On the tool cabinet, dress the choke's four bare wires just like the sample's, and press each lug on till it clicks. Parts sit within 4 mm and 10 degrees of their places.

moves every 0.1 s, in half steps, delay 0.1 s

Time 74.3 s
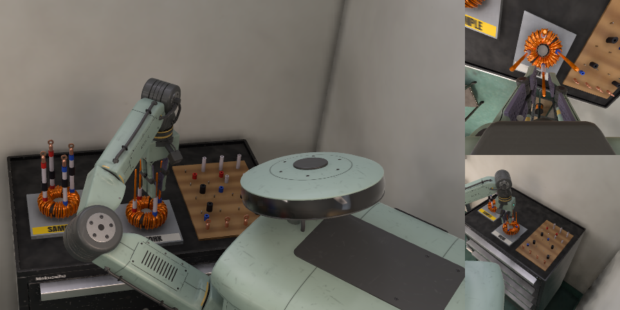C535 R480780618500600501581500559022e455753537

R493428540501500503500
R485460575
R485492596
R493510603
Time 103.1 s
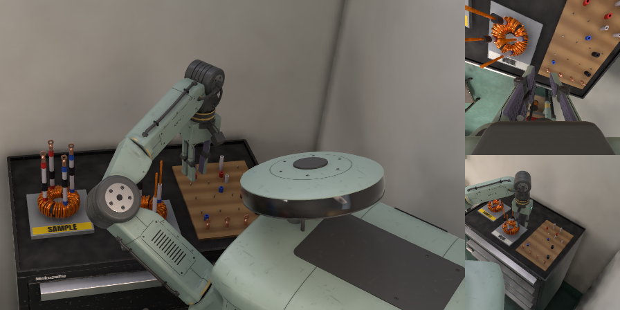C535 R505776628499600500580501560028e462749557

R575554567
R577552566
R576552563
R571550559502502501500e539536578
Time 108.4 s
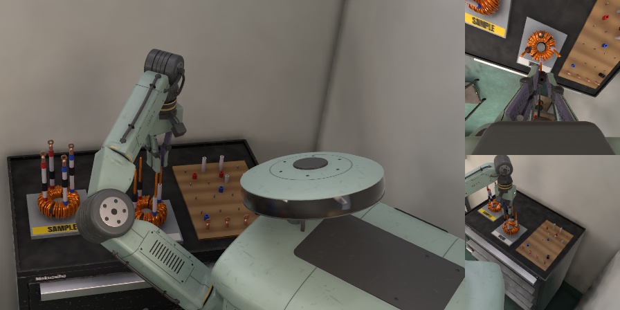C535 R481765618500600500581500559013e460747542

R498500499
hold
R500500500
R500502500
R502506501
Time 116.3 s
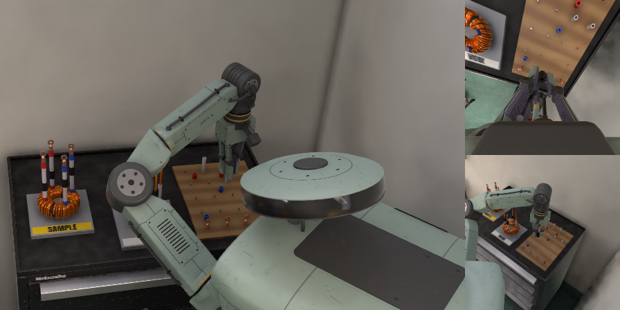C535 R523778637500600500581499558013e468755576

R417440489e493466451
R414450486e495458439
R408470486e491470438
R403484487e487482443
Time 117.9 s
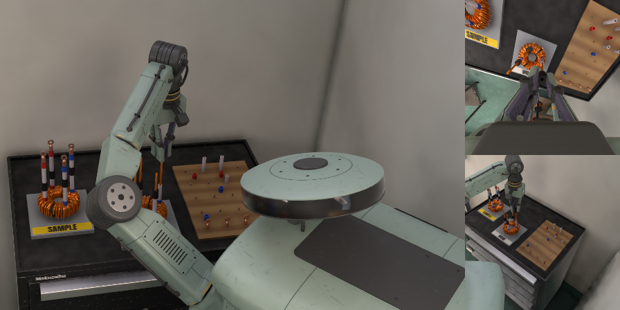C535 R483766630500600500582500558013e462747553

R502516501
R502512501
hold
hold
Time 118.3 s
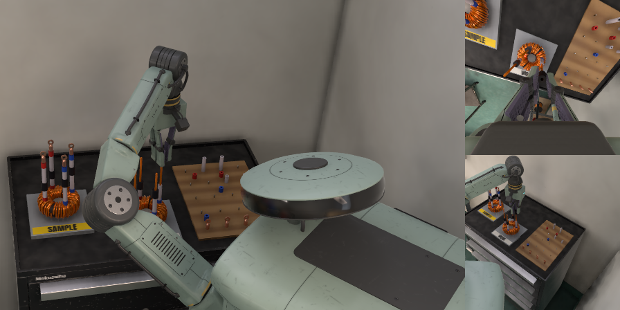C535 R483769630500600500582500558013e461749552

hold
R500514500
R500530500
R500542500
R500544500e487516489
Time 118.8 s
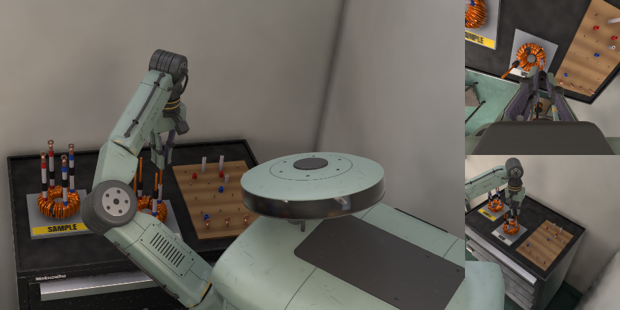C535 R483772630500600500582500558013e460750552

R500546500
R500544500
R500536500
R500522500500500500515
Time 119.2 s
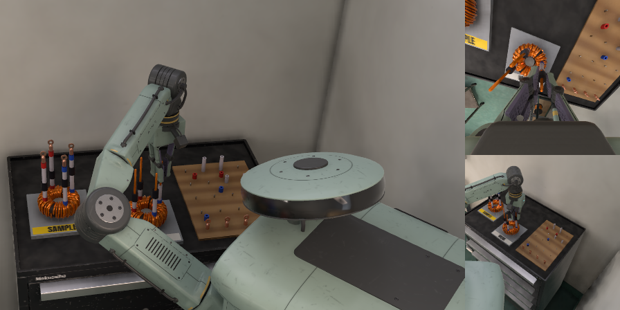C535 R483781630500600500582500558013e457754550

R500508500500500500511
hold
hold
hold
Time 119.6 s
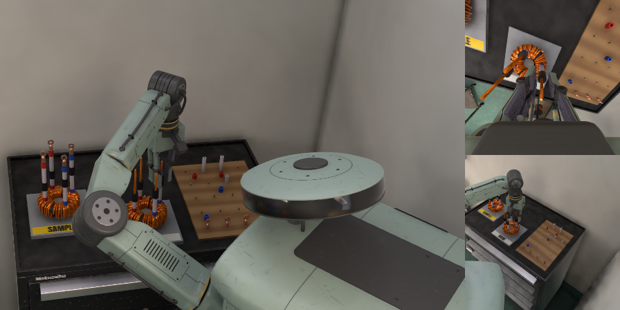C535 R483785630500600500582500558025e456756550

R500500500
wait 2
R501476498
R499448497
R501418498e527460509
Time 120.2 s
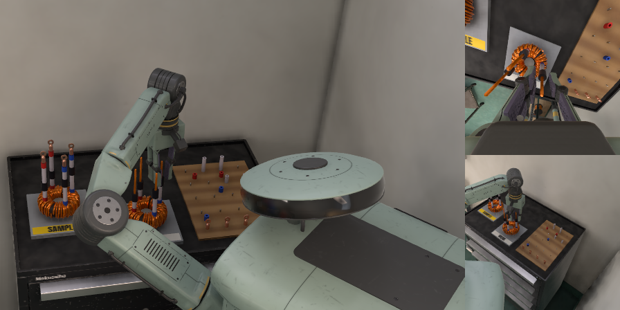C535 R483781630500600500582500558024e457755550

R500410506e534454518
R493436540500496500500e536468544
R487480576500494500500
R505522592499492502500
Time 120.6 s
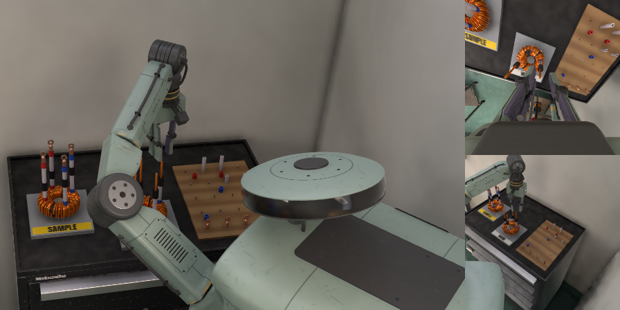C535 R482767633501600500581499558024e463747555

R532546587499492502500
R549554582501492503500e527516566
R554556579502492501500e530516563
R555560575502492501500e530522563
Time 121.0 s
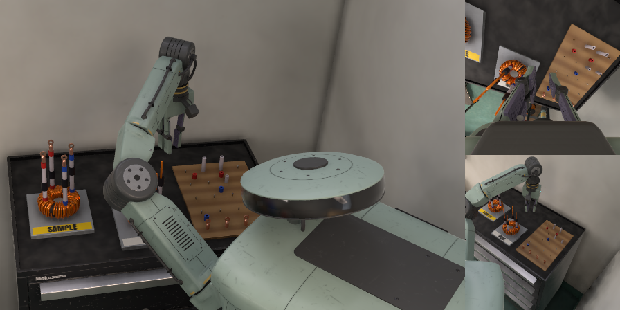C535 R488775654500600499577501563024e469750572

R556562573502492501500e530526561
R558564574502492501500e534528562
R556560571502492501500e539528561
R556558567502492501500e542530558
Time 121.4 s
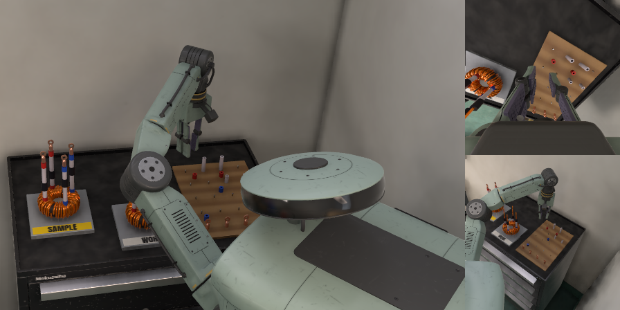C535 R498786667500600499574500567024e476755585

R551550561502492501500e542526552
R537536546
R522522530
R511516518502498501500
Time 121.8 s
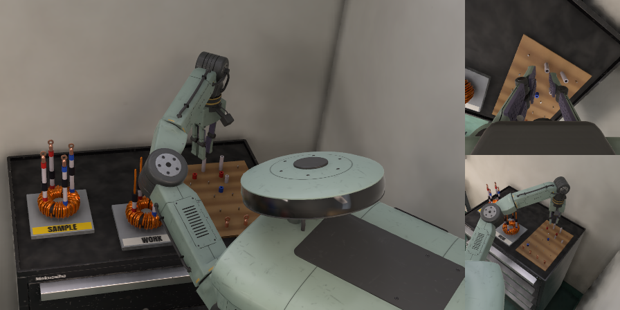C535 R509796681500600499571501571024e485760597

R505510510
R503504505
hold
hold
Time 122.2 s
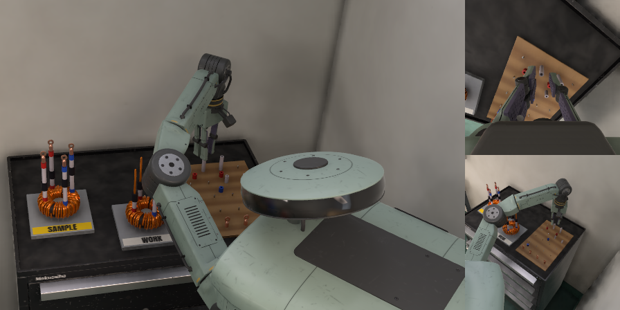C535 R510798683499600500570500572024e486762599

hold
R498516499
R499532497
R499544497
R500544500
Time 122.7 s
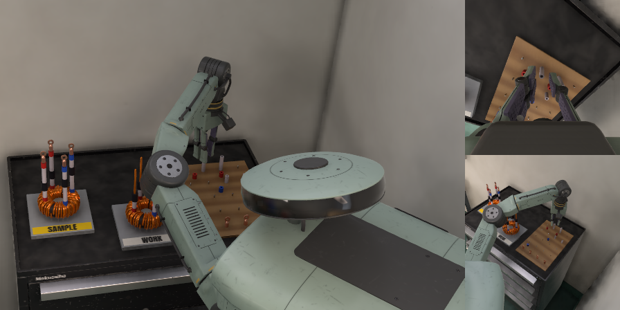C535 R510800683499600500570500572024e485763599

R502534501e491510497
R500522500
R498510499
hold
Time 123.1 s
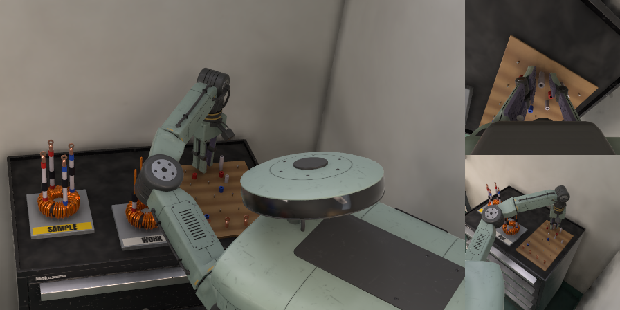C535 R510809683499600500570500572024e482766598

hold
R500500500501500498476
hold
R500500500
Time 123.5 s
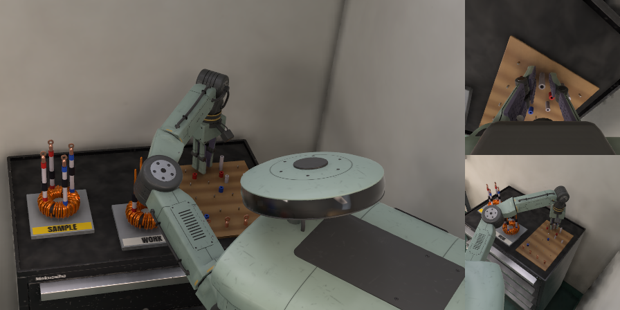C535 R509809683500600500570500572024e482766598

hold
hold
hold
hold
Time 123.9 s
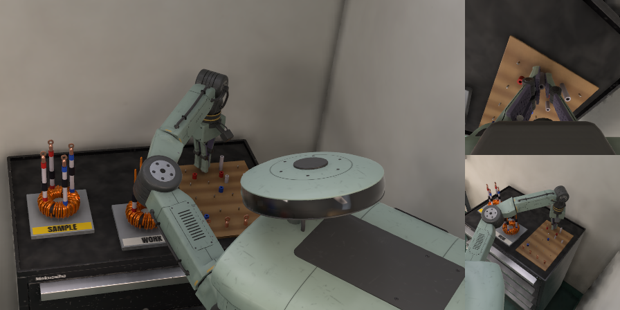C535 R509809683500600500570499572007e482766598

hold
hold
hold
R499474497
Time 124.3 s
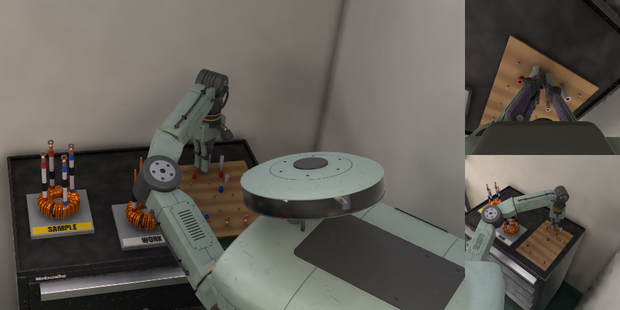C535 R509809683500600500570500572007e482766598

R494448492
R479430474499502502500
R463422458499504502500e485458463
R452426442500506500500e469458448
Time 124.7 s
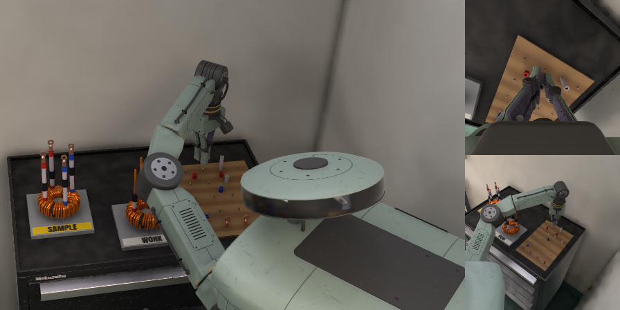C535 R508800680500600500570500571007e482762596

R444434433498508499500e461466441
R442446428498508499500e458474437
R442448428498508499500e460476436
R442448426498508499500e465478435
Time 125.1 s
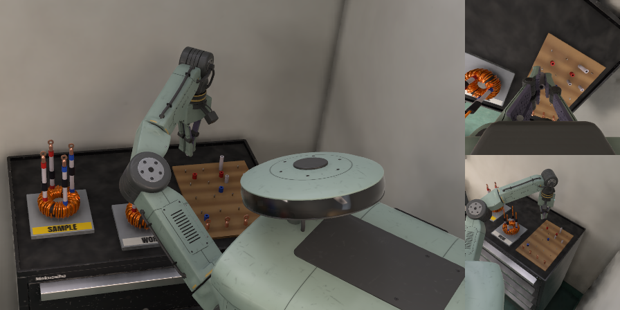C535 R497786666500600501574500567007e474755583

R441446425498508499500e469478435
R440444427498508499500e474480439
R441446430498508499500e478482444
R444452429497508501500e481484443
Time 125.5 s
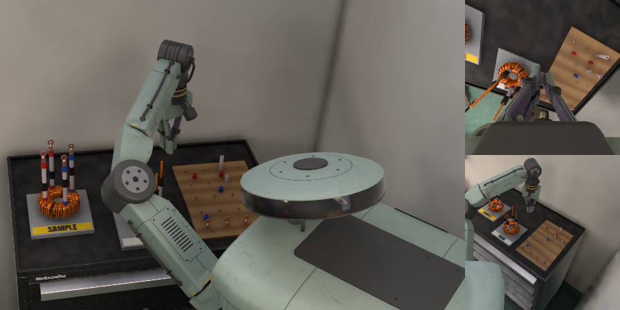C535 R484774650500600501578499563007e468750569

R444460429497508501500e483484437
R456476443498506499500e488488448
R469490460498504499500e490494461
R478498476e493498477
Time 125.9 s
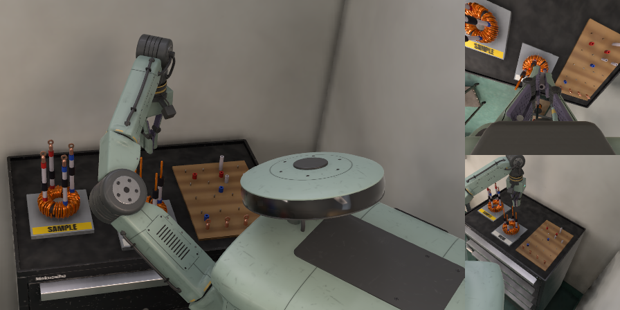C535 R474766636500600501581500559007e464747556

R487500487500502500500e496500488
R493500496
hold
R500500500
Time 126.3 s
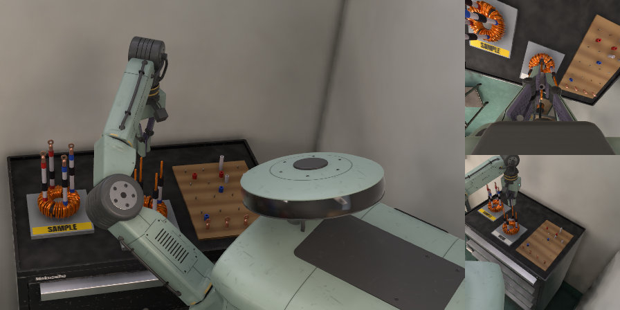C535 R470765632500600501582500557007e463747553

hold
hold
R498506499
R498512499
R500516500
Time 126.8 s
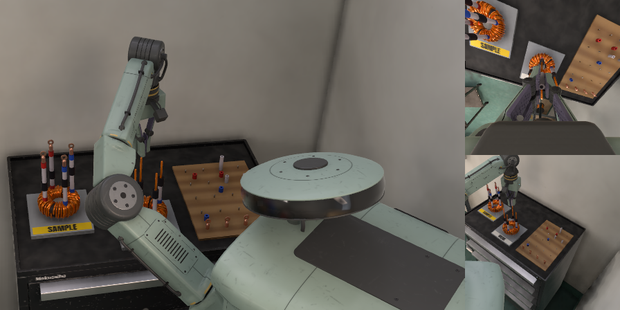C535 R470766632500600500582500557007e463747552

R499518502
R499512502
hold
hold
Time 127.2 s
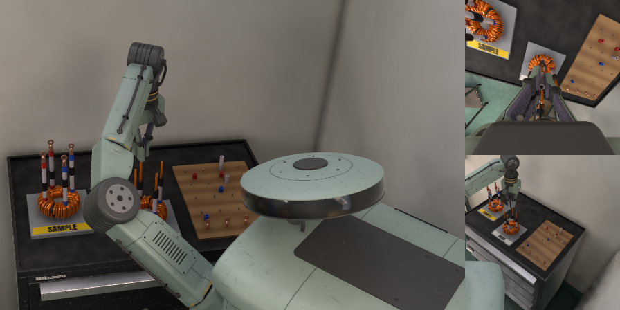C535 R470769632500600500582500557007e461748552

R500522500
R501544498
R498560499e482520485
R499560502
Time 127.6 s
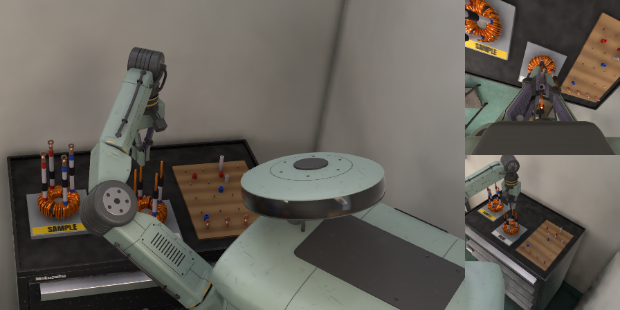C535 R470774632500600500582500557007e460751551

R500548500
R500532500500500500515
R500516500
hold
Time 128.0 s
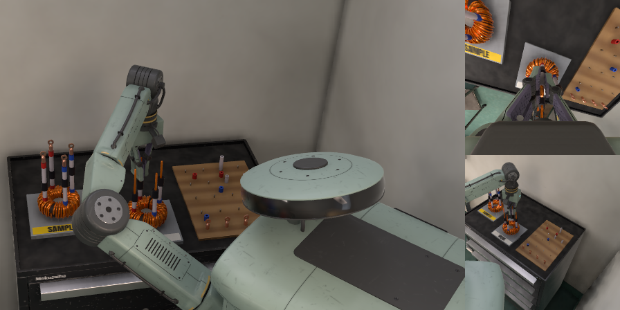C535 R470784632500600500582500557007e457755549

R500500500
hold
hold
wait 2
R500474500
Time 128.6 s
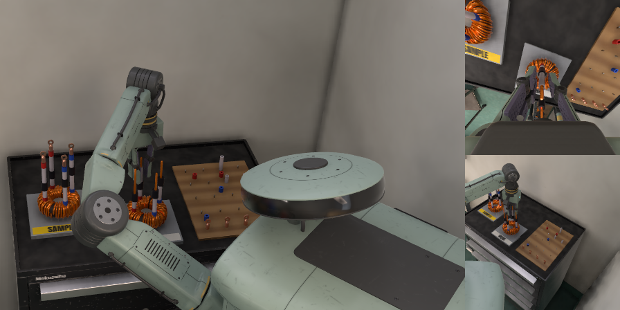C535 R470785632500600500582500557022e456755549

R500446500
R502420501e528462516
R497414508500498500497e534458524
R486438535500488500507e535472547
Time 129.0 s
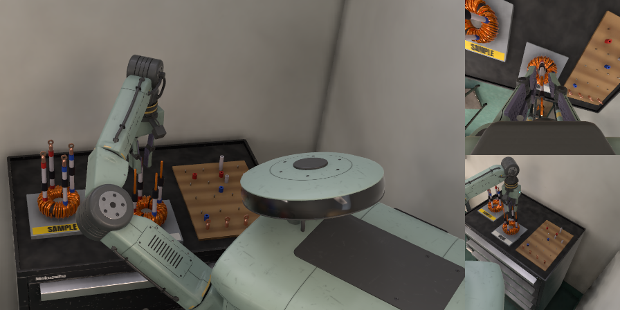C535 R470774632500600500582500557022e460751551

R478476565500478500500e532490568
R494508568499474502500e528500562
R522522556499472502500e521502545
R551532551501470503500e517504537
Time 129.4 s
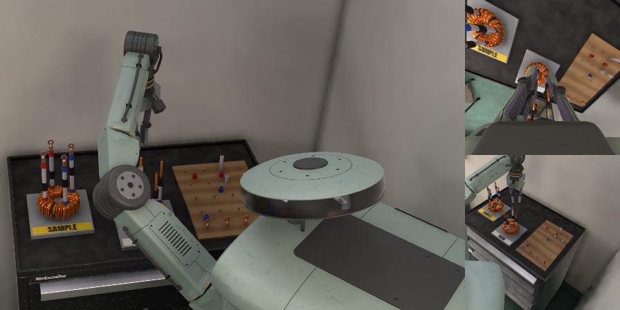C535 R468767643501600500574500568019e466747563

R566542554502468501500e516506539
R573548558500468500500e515520549
R579548560500466500500e516530558
R582546559502466501500
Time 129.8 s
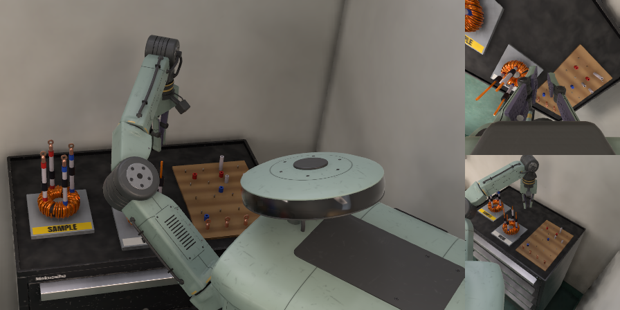C535 R480775654500600499556500583019e470749572

R580542558502466501500
R578542556502468501500
R582544559501466498500
R580544558501466498500e549512554
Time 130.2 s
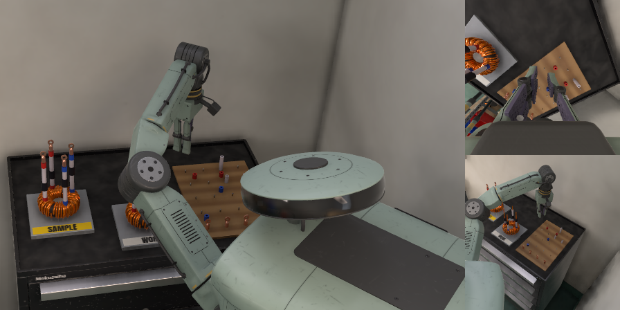C535 R497785667499600500534501594019e476754585

R580544558502468501500
R573540554502470501500
R562536548503474499500
R547526537502480501500
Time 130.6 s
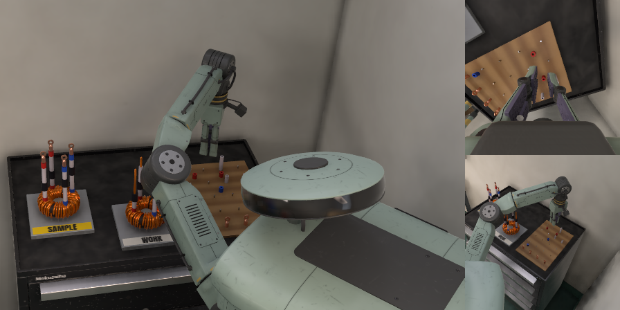C535 R512793678499600499513501599019e487758597

R530518523502486501500
R517508512
R508504507500496500500
R503502505
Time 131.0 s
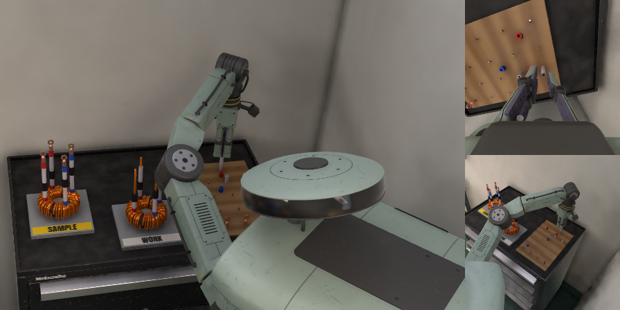C535 R521798685500600500500500600019e493760603

hold
hold
hold
R500516500e493500496
